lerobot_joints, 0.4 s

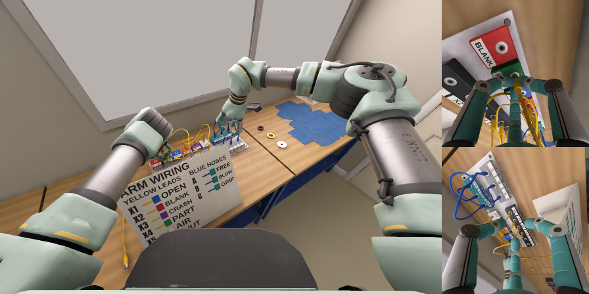R joints 103 16 -104 77 -105 85 61, 605 -38 284, 17 12 -98, -89 44 -10, 38, tips 0 -27 147, 24 13 147, -24 14 147. L joints 88 -8 127 57 66 63 -27, 647 312 65, 18 -8 -98, 74 66 8, 7, tips 0 14 144, 8 -5 143, -8 -6 143. Torso joints 497. Base. Head 0 46. Camera 107 0 683, 69 0 -72, 0 -100 0
{"right_j1.pos": 103.1, "right_j2.pos": 15.9, "right_j3.pos": -104.3, "right_j4.pos": 77.4, "right_j5.pos": -104.8, "right_j6.pos": 84.8, "right_j7.pos": 61.0, "right_grip.pos": 27, "right_thumb_x.pos": 0.0, "right_thumb_y.pos": -26.9, "right_thumb_z.pos": 146.7, "right_index_x.pos": 23.6, "right_index_y.pos": 13.4, "right_index_z.pos": 146.6, "right_middle_x.pos": -23.8, "right_middle_y.pos": 13.6, "right_middle_z.pos": 146.6, "left_j1.pos": 87.6, "left_j2.pos": -8.3, "left_j3.pos": 127.1, "left_j4.pos": 56.8, "left_j5.pos": 65.8, "left_j6.pos": 63.2, "left_j7.pos": -26.7, "left_grip.pos": 5, "left_thumb_x.pos": 0.0, "left_thumb_y.pos": 14.2, "left_thumb_z.pos": 144.0, "left_index_x.pos": 8.3, "left_index_y.pos": -4.9, "left_index_z.pos": 143.4, "left_middle_x.pos": -8.2, "left_middle_y.pos": -5.6, "left_middle_z.pos": 143.2, "t1.pos": 496.7, "forward.pos": 0.0, "left.pos": 0.0, "turn_left.pos": 0.0, "pan.pos": 0.1, "tilt.pos": 45.8}

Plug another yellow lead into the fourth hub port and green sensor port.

{"right_j1.pos": 102.9, "right_j2.pos": 15.6, "right_j3.pos": -104.4, "right_j4.pos": 76.6, "right_j5.pos": -104.7, "right_j6.pos": 84.8, "right_j7.pos": 60.5, "right_grip.pos": 27, "right_thumb_x.pos": 0.0, "right_thumb_y.pos": -27.7, "right_thumb_z.pos": 146.8, "right_index_x.pos": 24.3, "right_index_y.pos": 13.9, "right_index_z.pos": 147.2, "right_middle_x.pos": -23.6, "right_middle_y.pos": 13.6, "right_middle_z.pos": 146.5, "left_j1.pos": 85.2, "left_j2.pos": -7.4, "left_j3.pos": 126.8, "left_j4.pos": 53.7, "left_j5.pos": 66.1, "left_j6.pos": 62.6, "left_j7.pos": -25.1, "left_grip.pos": 18, "left_thumb_x.pos": 0.0, "left_thumb_y.pos": -12.2, "left_thumb_z.pos": 126.3, "left_index_x.pos": -21.9, "left_index_y.pos": 12.3, "left_index_z.pos": 115.6, "left_middle_x.pos": 21.9, "left_middle_y.pos": 12.8, "left_middle_z.pos": 115.5, "t1.pos": 496.4, "forward.pos": 0.0, "left.pos": 0.0, "turn_left.pos": 0.0, "pan.pos": 0.1, "tilt.pos": 45.9}
